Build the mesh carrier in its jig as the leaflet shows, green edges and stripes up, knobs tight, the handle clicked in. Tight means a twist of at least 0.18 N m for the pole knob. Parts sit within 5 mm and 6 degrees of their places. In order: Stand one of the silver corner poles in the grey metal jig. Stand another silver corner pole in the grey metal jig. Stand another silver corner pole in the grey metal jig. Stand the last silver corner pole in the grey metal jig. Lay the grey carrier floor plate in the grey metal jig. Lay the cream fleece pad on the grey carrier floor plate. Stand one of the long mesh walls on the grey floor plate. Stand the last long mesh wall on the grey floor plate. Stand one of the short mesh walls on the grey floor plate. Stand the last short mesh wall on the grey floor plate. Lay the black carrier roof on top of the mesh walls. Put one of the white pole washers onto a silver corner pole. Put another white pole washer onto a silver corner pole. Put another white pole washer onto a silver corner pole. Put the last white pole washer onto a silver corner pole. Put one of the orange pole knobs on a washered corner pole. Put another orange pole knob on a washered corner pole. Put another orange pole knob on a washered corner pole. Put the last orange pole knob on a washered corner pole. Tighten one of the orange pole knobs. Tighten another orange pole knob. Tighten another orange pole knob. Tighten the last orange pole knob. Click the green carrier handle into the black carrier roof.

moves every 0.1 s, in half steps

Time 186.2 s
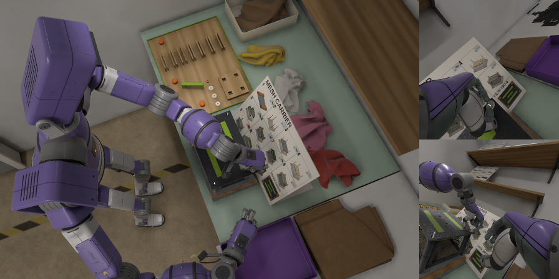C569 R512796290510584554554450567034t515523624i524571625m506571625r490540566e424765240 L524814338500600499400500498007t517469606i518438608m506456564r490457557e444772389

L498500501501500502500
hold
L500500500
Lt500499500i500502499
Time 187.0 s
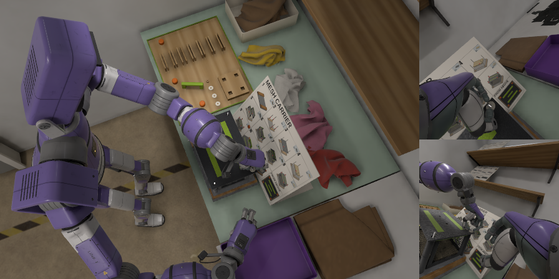C569 R512796290510584554554450567034t515523624i524571625m506571625r490540566e424765240 L524813338499600499400499497009t517470607i518437608m506456564r490457557e445771390

L500492500t500507500i499493500m500501504r500501503e505492507
L500478504t500505500i499495500m500500506r500502506e509488511
L498460510500502500500t500502500m500501507r500502507e508490518
L486458532500506500500m500500506r500501505e500500541
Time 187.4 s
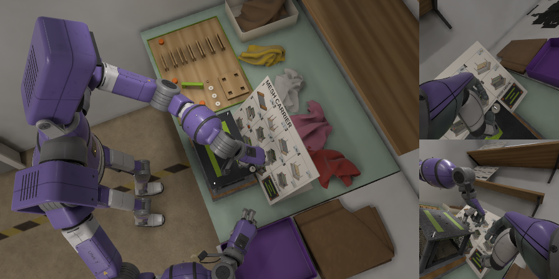C569 R512796290510584554555450567034t515523624i524571625m506571625r490540566e424765240 L523807339500600499400500499016t517475607i517432608m506457571r490459563e446769392

L474476570500510500500m500500504r500501503
L464492598500512500500r500500502
L460500604501514502500m500500501
L459500607501516502500m500500501
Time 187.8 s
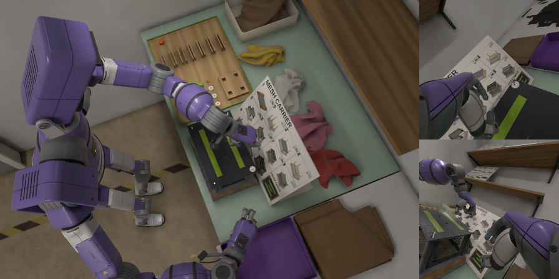C569 R512796290510584554554450567034t515523624i524571625m506571625r490540566e424765240 L515805360500600499400500508016t517475607i517432608m506457574r490460566e440773412

L460500604500516500500e451500604
L461500606500516500500
L461500606501514502500
L461504606499514503500
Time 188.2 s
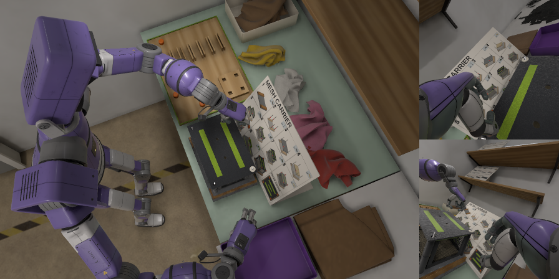C569 R512796290510584554555450567034t515523624i524571625m506571625r490540566e424765240 L508805380500600500402500518016t517474607i517432608m506456574r490459566e428772433

L465502605498516501500
L464508607500516500500
L461518602500516500500
L462534595500518500500
